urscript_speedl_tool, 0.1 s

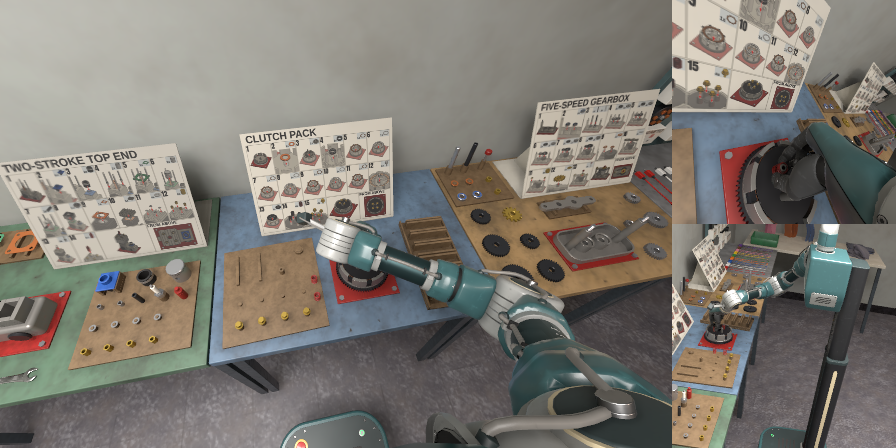R 50 645 396, 0 100 1, 57 -1 82, 5, tips 15 32 125, 16 59 126, 6 44 72, -10 40 64, -21 39 58. Base. Head -11 53. Camera 1528, 0 80 60, 100 0 0

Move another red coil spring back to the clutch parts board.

speedl(in_tool([-0.010, -0.002, -0.025, 0.00, 0.00, 0.00]), a=5)
rq_move(255)
set_thumb([0.000, 0.000, 0.000])
set_index([0.000, 0.000, 0.000])
set_middle([0.000, 0.003, -0.021])
set_ring([0.000, 0.000, -0.018])
set_little([-0.001, 0.001, -0.017])
set_base([0.000, 0.000, 0.00])
set_head([0.00, 0.00])
